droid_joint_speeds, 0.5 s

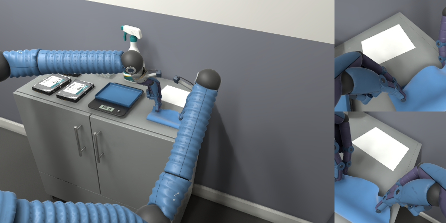R joints 51 38 -3 86 54 -101 15, 803 -508 830, -21 34 -91, 97 0 -23, 0, tips 16 29 144, 15 44 143, 6 37 76, -9 36 57. L joints 94 -9 -84 61 64 -69 81, 815 -393 829, -21 -34 -92, -97 0 22, 0, tips 18 -28 144, 19 -42 143, 6 -37 67, -9 -36 58. Torso joints 228. Camera -50 -733 1502, 76 26 -60, 36 -93 5

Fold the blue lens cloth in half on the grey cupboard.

[0.09, 0.03, -0.13, -0.13, 0.06, -0.09, 0.05, 1.00, 0.000, 0.000, 0.000, 0.000, 0.000, 0.000, 0.000, 0.000, 0.000, 0.000, 0.000, 0.000, 0.01, -0.06, 0.00, -0.19, 0.25, -0.03, -0.14, 1.00, 0.000, 0.000, 0.000, 0.000, 0.000, 0.000, 0.000, 0.000, 0.000, 0.000, 0.000, 0.000, -0.001]
